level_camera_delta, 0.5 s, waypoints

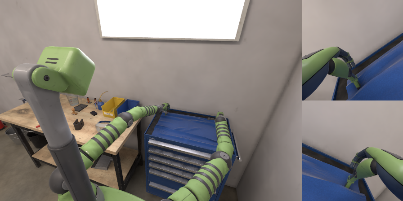R 597 767 1023, 25 85 46, 42 -52 74, 52, tips 15 8 146, 23 75 144, 6 75 144. L 150 768 1180, 26 85 46, -42 53 -74, 52, tips 15 -9 147, 23 -75 144, 6 -76 144. Camera 1761, 0 48 88, 100 1 0

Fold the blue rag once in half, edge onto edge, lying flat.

R485510453470500516503t499494498i500501500m500500500 L485509454472500516506t500507499i500500500m500501500
